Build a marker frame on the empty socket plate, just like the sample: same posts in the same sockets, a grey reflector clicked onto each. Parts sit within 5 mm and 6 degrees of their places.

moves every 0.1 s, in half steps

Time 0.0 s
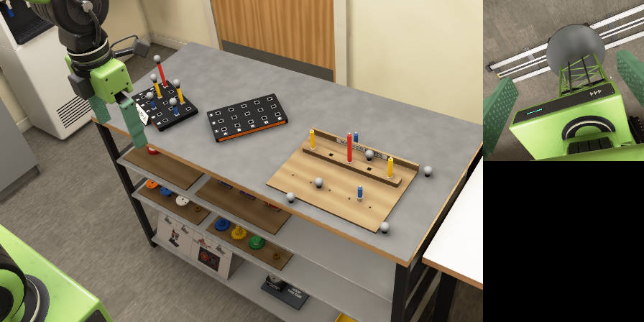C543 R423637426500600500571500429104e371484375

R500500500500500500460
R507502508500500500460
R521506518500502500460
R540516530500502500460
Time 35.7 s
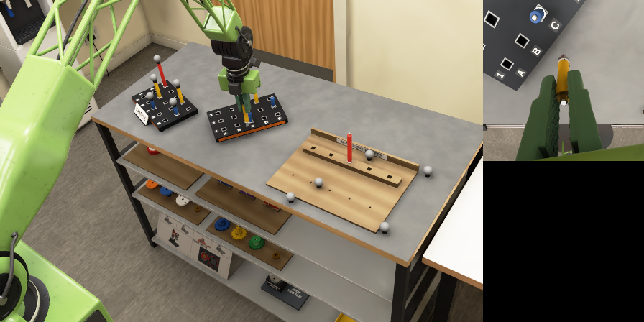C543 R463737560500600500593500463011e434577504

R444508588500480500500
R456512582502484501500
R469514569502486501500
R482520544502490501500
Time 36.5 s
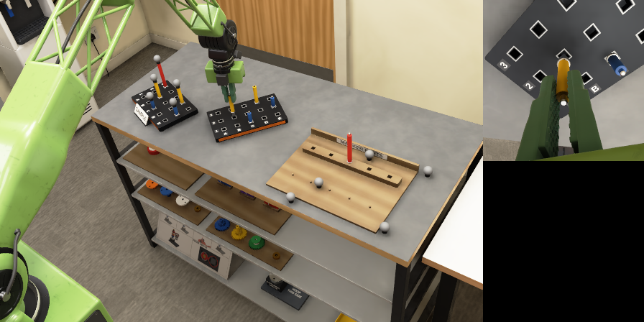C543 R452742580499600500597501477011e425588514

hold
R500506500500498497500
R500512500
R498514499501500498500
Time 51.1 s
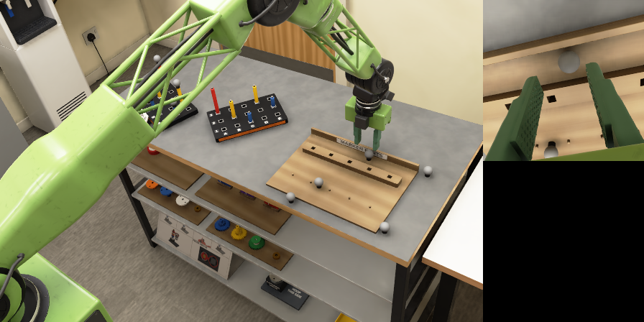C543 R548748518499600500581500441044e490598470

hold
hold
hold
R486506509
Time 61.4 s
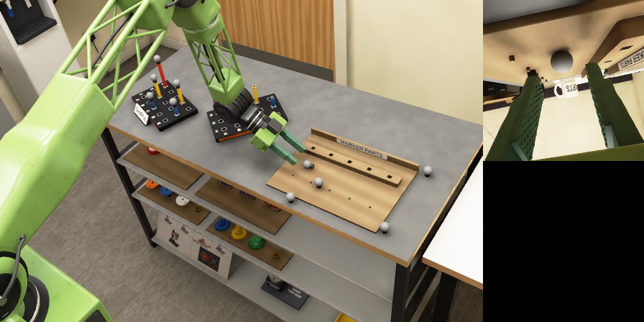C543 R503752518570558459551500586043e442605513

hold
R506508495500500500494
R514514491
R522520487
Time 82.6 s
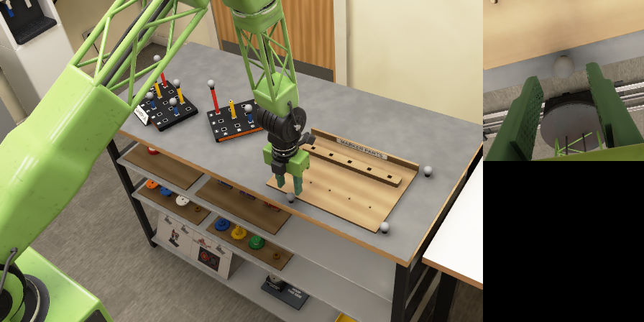C543 R492751487500600500579500438044e475574471

R500510500
R498524499
R498536499
R498538499
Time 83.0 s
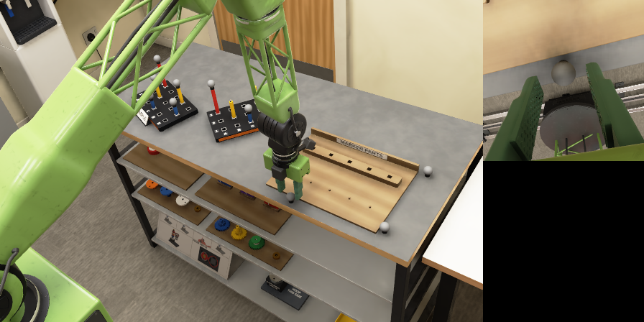C543 R492756486500600500579500438044e477578472

R500532500
R500522500
hold
hold
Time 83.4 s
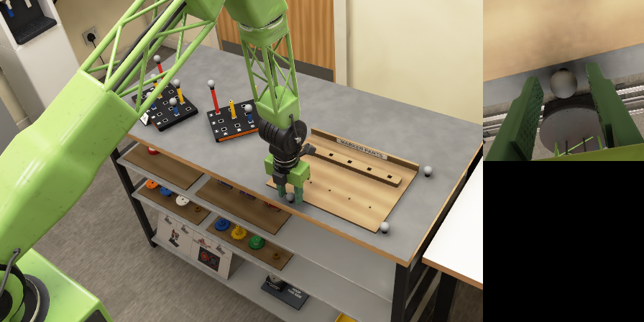C543 R492760486500600500579500438044e479583474

hold
hold
R500502500500500500460
R500500500500500500460
R500500500500500500460
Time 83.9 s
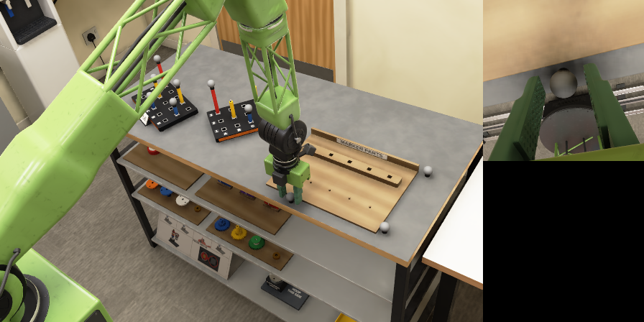C543 R492760486500600500579500438034e479583474

R500500500500500500466
hold
hold
R500496500
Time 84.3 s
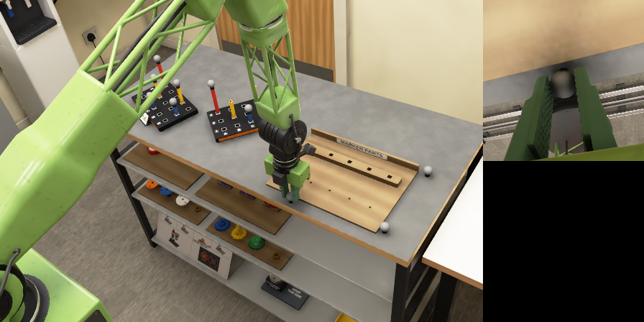C543 R492760486500600500579500438022e479583474

R500482500
R499464504
R497454528
R497452558
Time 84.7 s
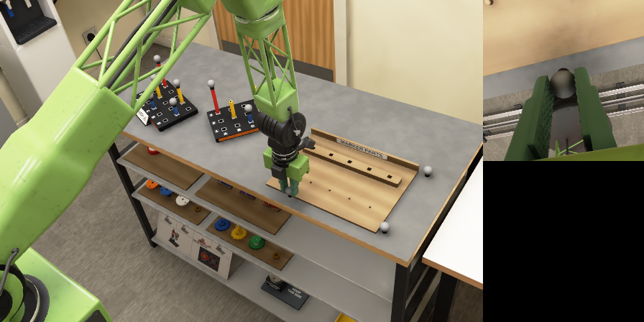C543 R492754489500600501579500438022e476577473

R494462585
R492472601
R491478613
R491480613
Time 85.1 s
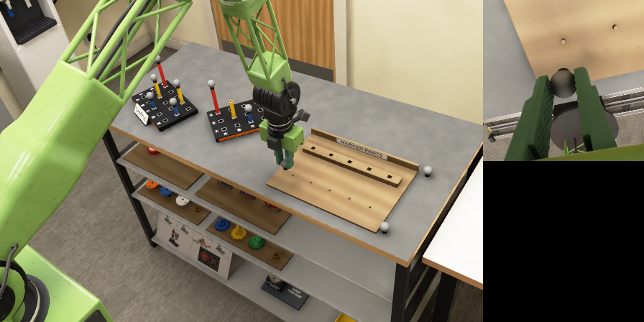C543 R490747509500600500579500438022e465574481

R491482613500500500500
R492484614
R491484613
R492484611
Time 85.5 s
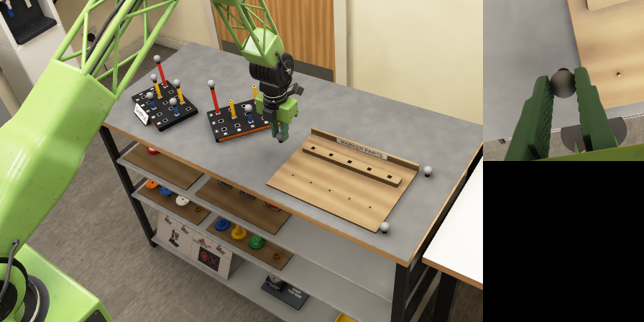C543 R489743533500600499579500438022e457578490

R491484613
R491484613
R491486613
R492488614
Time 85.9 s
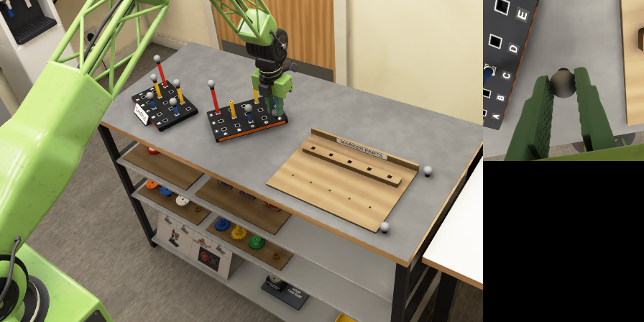C543 R487739557500600499579500439022e449584499

R492490614
R490494610
R492502601
R492510584
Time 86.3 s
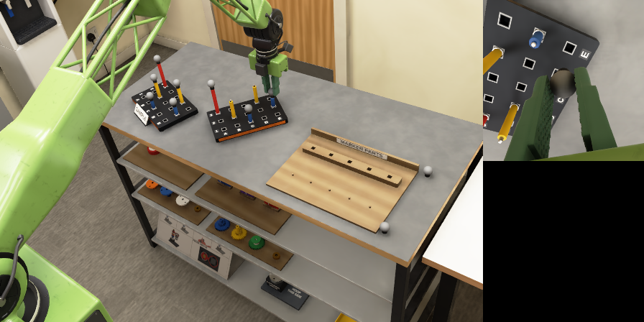C543 R486738581500600499579500439022e444596508

R496518552
R499522524
R500516507
hold
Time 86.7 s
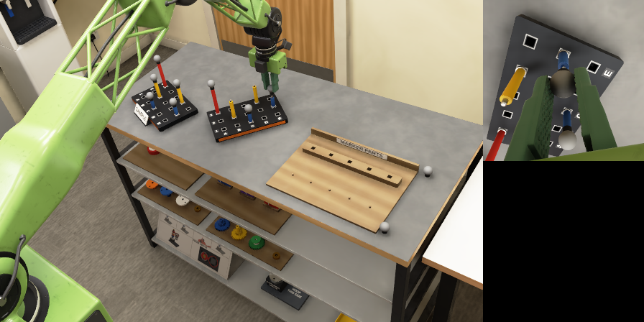C543 R485742588500600500579500438022e443603511

hold
hold
R501508498501500498500
R501514498
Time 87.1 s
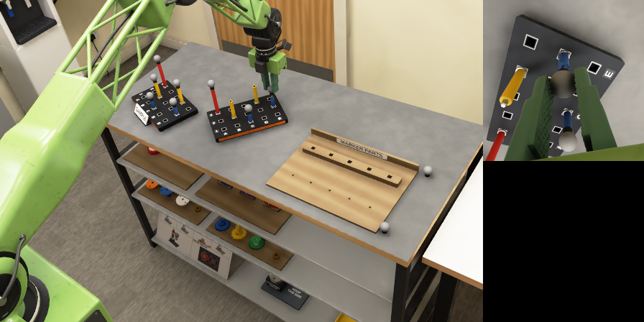C543 R485742588500600500579500438022e443603511

R498516499
R500516500
R500516500
R500518500
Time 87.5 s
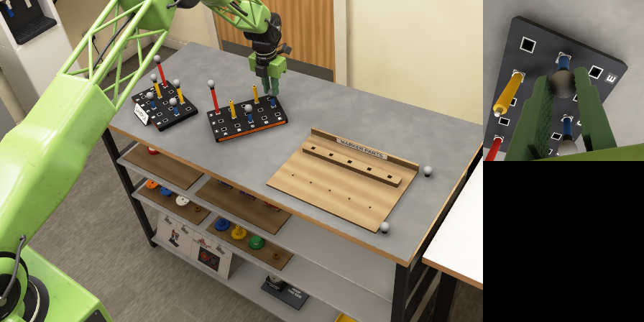C543 R485746588500600500579500438022e444605512

R500518500
R500524500
R498526499
R498522499
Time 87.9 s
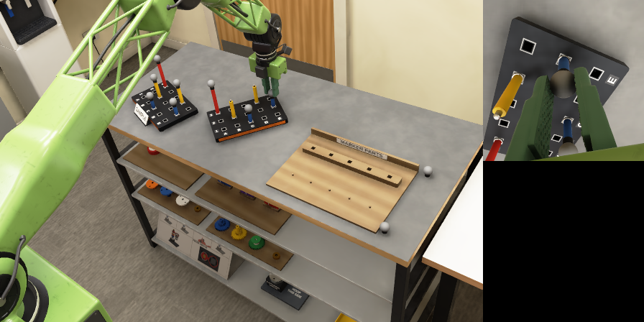C543 R485746588501600501579500438022e444606512

R500514497
R500506497
R500500497
R498496499
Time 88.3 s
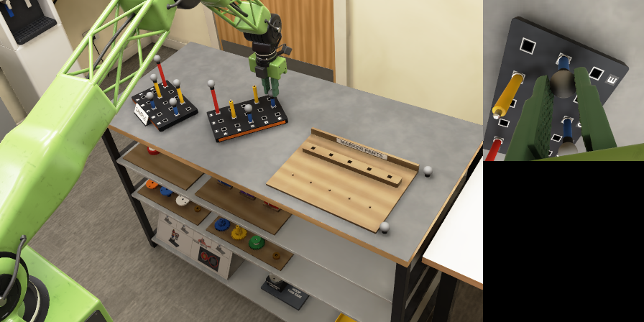C543 R485746588501600501579500438022e444605512

R500494500
hold
hold
hold
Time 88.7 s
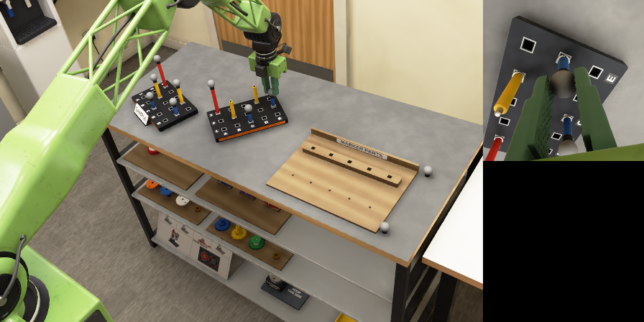C543 R485745588500600500579500438022e443605512

R500506500
R500510500
hold
hold
R498504499500500500521
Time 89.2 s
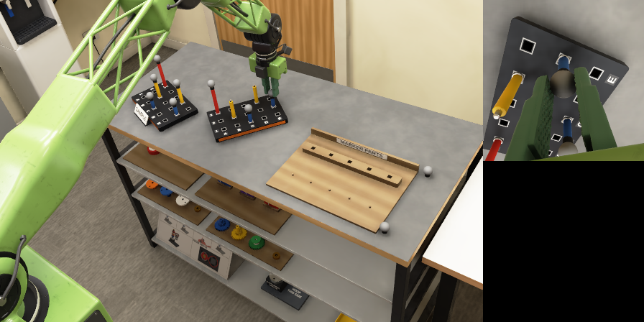C543 R485746588500600500579500438022e444606512

hold
hold
hold
hold
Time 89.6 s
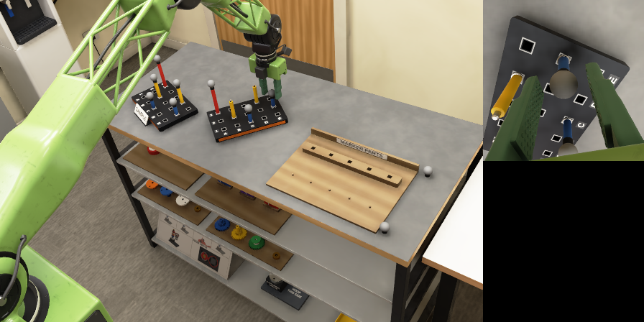C543 R485746588500600500579500438043e443606512

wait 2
R500498500
R500496500
R500486500
R502472501
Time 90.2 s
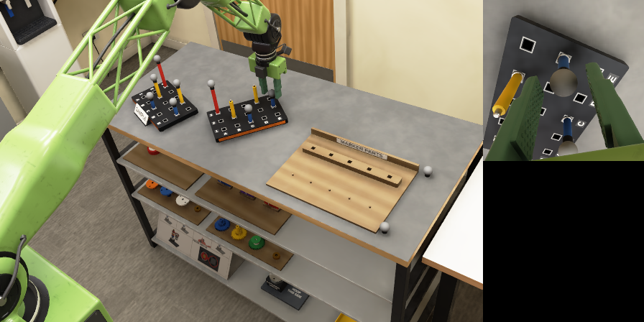C543 R485745588500600500579500438043e443605512

R502454501
R500442500
R498444499
R500458500
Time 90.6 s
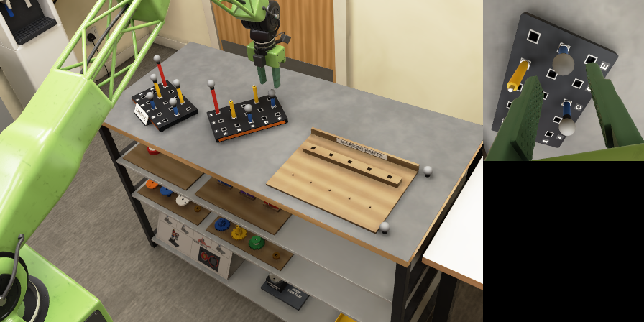C543 R485734588501600501579500438043e442597510

R502478501
hold
R500500500
hold
hold
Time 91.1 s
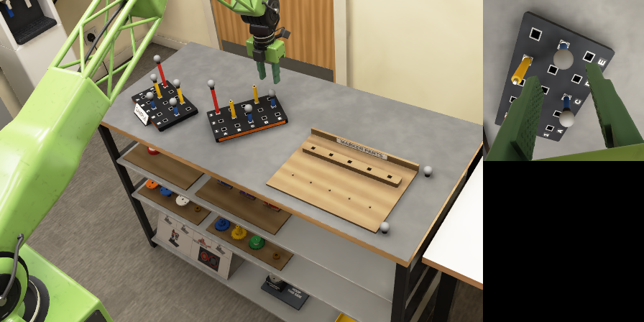C543 R485732588500600500579500438043e442595509

B500494503
B500483507
B500470512
B500459517
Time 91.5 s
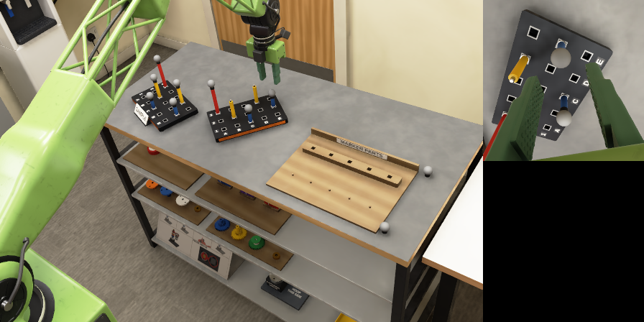C543 R486732586501600500580500440043e444595507

B499450521
B498443524
B497439525
B496438526
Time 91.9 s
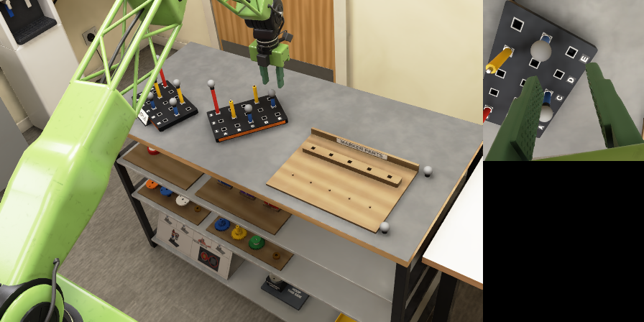C543 R488732580500600500584500446043e452595498

B495440525
B494444524
B494450521
B494459517
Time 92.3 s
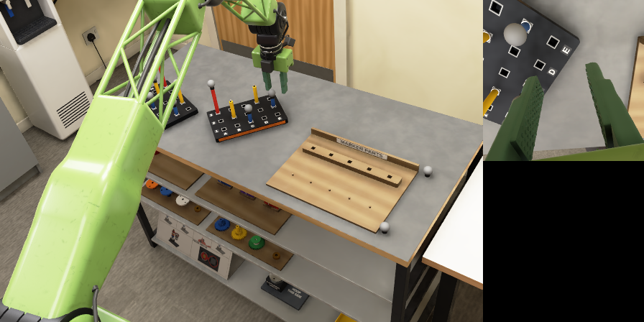C543 R490731572500600501588500452043e459595488

B495470513
B497481508
hold
hold
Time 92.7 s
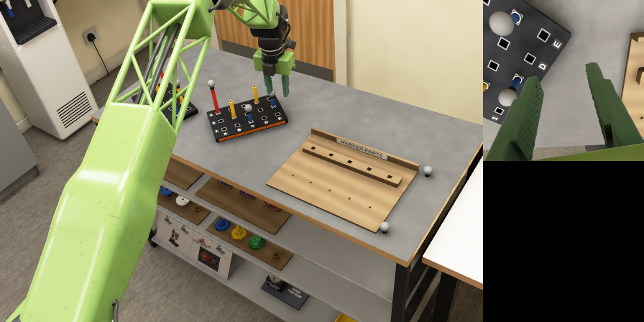C543 R491732569500600501589500454043e462595484

hold
hold
hold
hold
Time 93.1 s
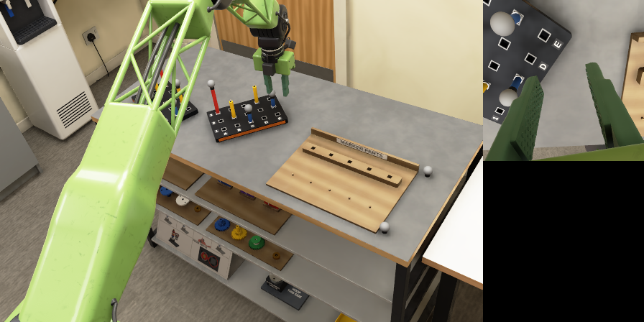C543 R490732569500600501589500454043e462595484

R501500499
R515502489500504500500
R531504477500510500500
R551506464500516500500
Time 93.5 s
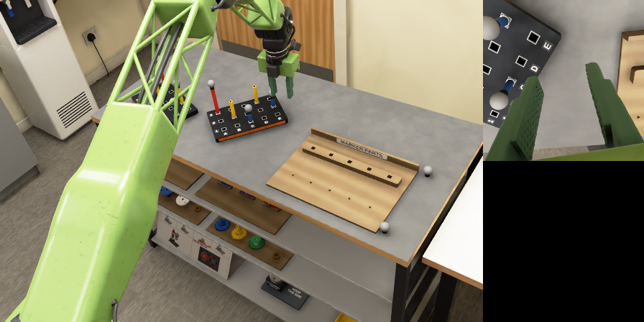C543 R495732566500600500586500450043e464595483

R566508453500522500500
R581510444500526500500
R586510437500528500500
R590510436500530500500
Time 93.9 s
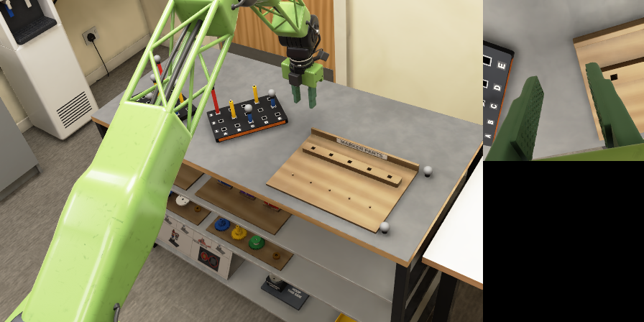C543 R512734553500600501575500434043e476592477

R589512434500530500500
R590514436500530500500
R589512434499528501500
R590510436499528501500
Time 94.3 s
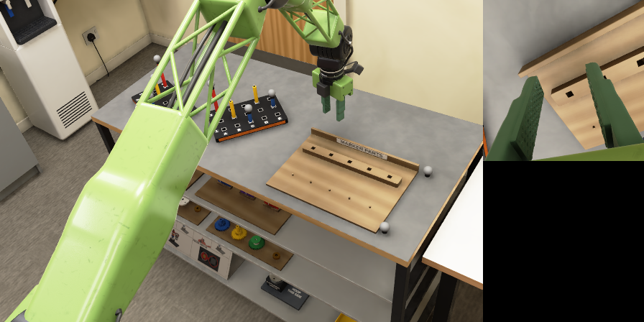C543 R531737539500600500559500419043e489591470

R590512436500530500500
R589514437499530499500
R587514435499530499500
R589514437500530500500
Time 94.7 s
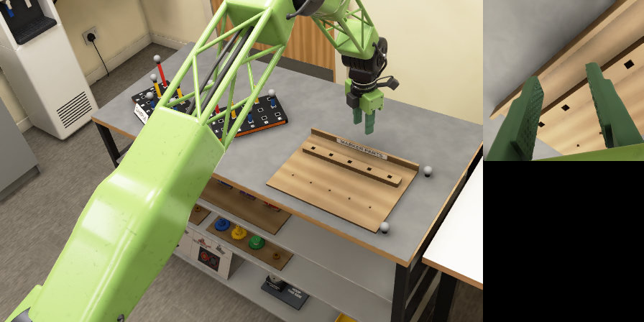C543 R550740525500600500539500408043e502592462

R590512436500528500500
R590514436500528500500
R590514436500530500500
R590516436500530500500
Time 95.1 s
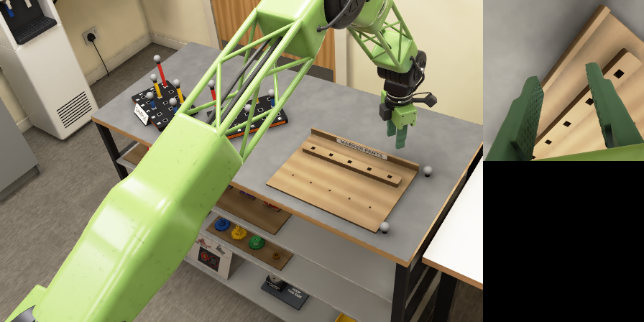C543 R569743511500600500519500402043e516594453

R586518437499528499500
R574524445499524499500
R561526454500522500500
R539526472500514500500
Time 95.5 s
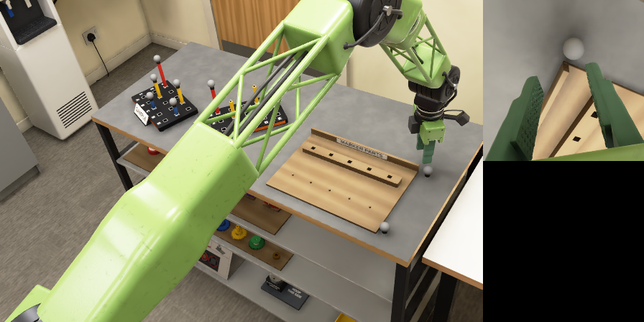C543 R584748500499600500501500400043e527599445

R519524488500508500500
R503516497
R500508500
hold
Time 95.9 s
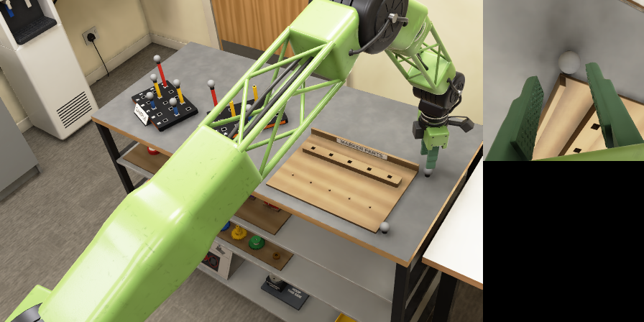C543 R585750499500600500499500400043e529602445

hold
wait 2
R500510494
R503522489
R503534489
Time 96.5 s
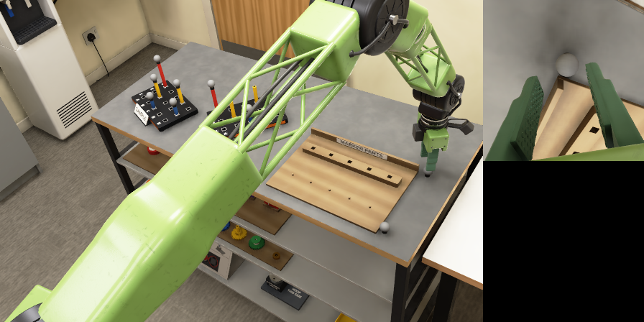C543 R585753498500600500499500400043e530604445

R503538494
R500534497
R500524497
R500510500
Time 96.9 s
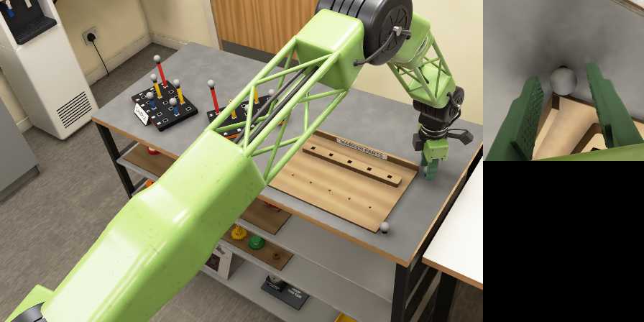C543 R585760497499600500499500400043e531609445

hold
hold
hold
R501500499500500500460
R500500500500500500460
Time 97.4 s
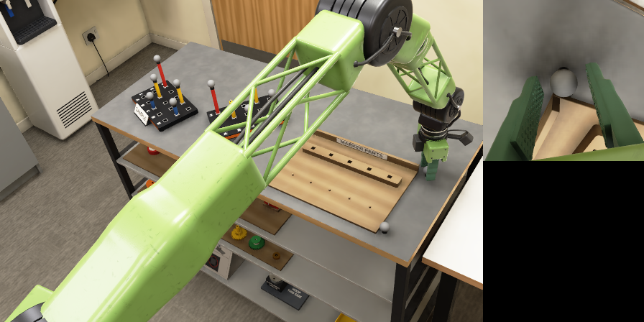C543 R585760497500600500499500400041e531609445

R500500500500500500460
hold
hold
hold
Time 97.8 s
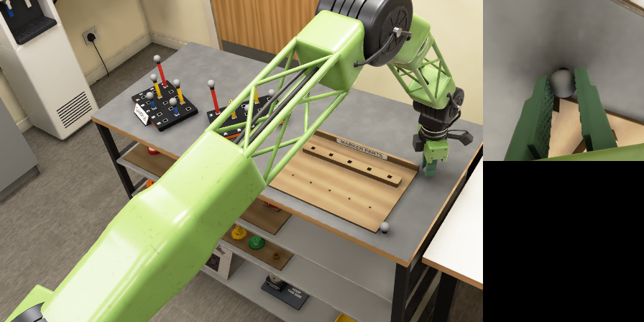C543 R585760497500600500499500400022e531609445

R500490500
R500472500
R488458511500496500500
R466454528500492500500
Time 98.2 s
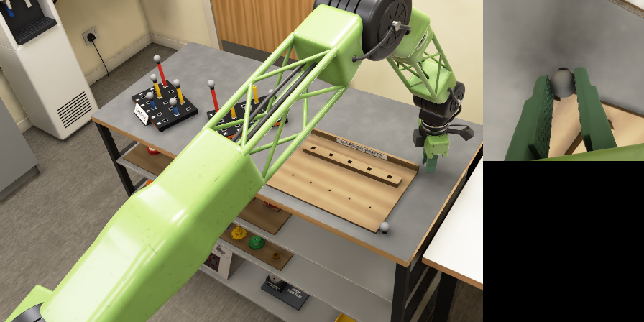C543 R585755498500600500500500400022e530605445

R442460549499486499500
R424466562499482499500
R417476569499480501500
R415480573499480501500
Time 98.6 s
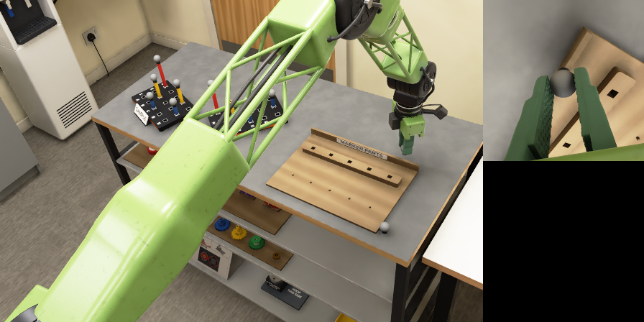C543 R570748510500600499512499401022e519599453

R415480573500482500500
R412480573501482501500
R414482572501480501500
R415482573500480500500
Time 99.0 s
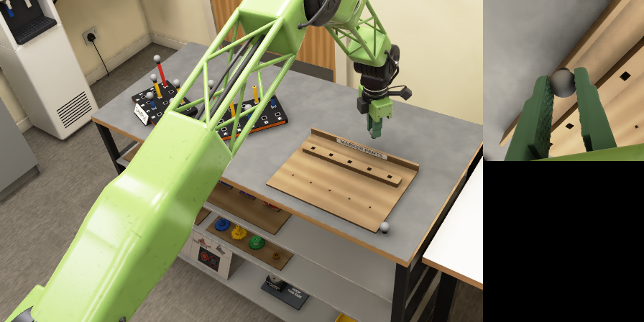C543 R552743526500600500526500404022e506596462

R415482573500480500500
R412482573500480500500
R414484572501480501500
R415482573501482501500
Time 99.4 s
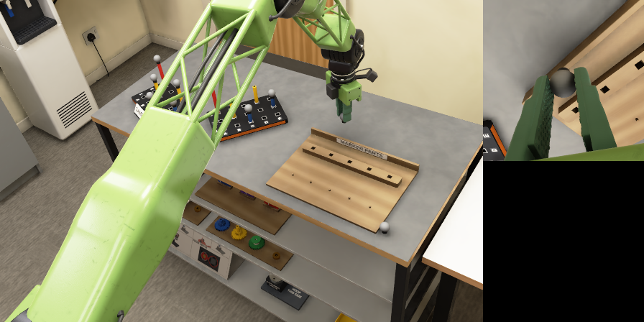C543 R533739542500600500540500409022e492596470

R415484573500482500500
R412484573500480500500
R412484573500480500500
R415484573500480500500
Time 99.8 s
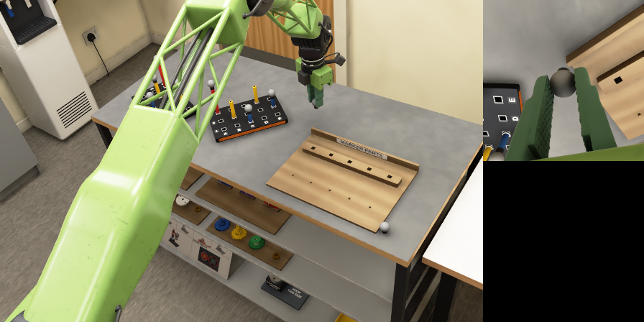C543 R515736558500600499553499415022e479598478

R415486573500482500500
R414486572501482501500
R414486572501480501500
R415486573500480500500
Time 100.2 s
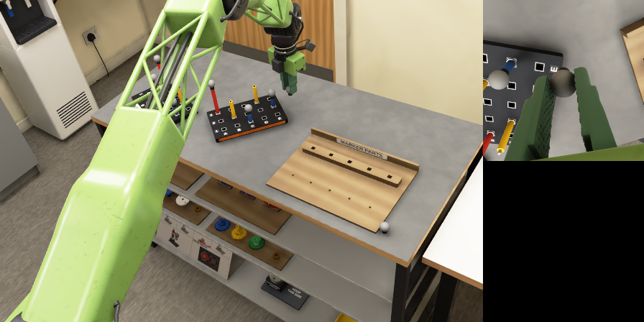C543 R497733573500600499564500424022e466602485

R414490574500480500500
R412492573500480500500
R418496568501482501500
R427502562501484501500
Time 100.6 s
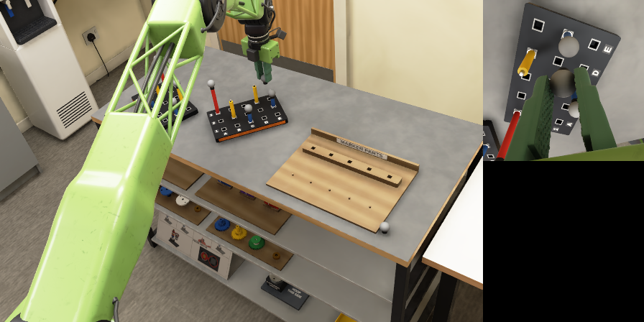C543 R479731589500600499575499434022e454612492

R447512546500488500500
R471522527500492500500
R488520511
hold
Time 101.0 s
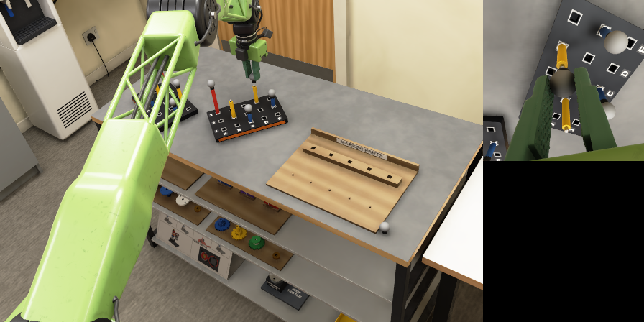C543 R472734596500600499579499439022e449620495

hold
R500500500
hold
R499504499501500499500
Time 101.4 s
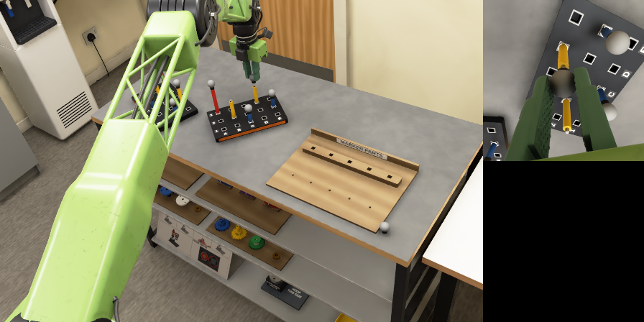C543 R471734596500600499579500439022e449621495

R499510499
R497514500501500499500
R500516500
R500516500
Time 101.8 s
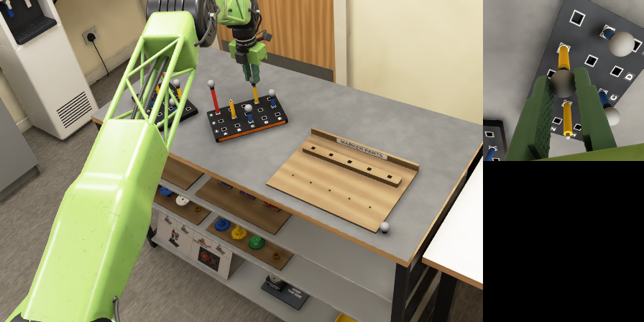C543 R471737596501600500579500439022e448621495

R500518500
R500520500
R501522499
R501524499
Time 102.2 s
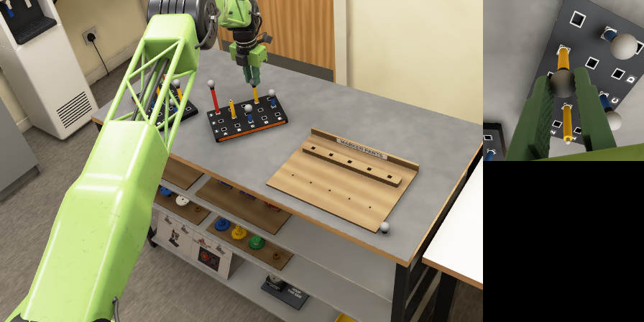C543 R471738596501600500579500439022e449623496

hold
R499520499
R499510499
R499504499
R500498500
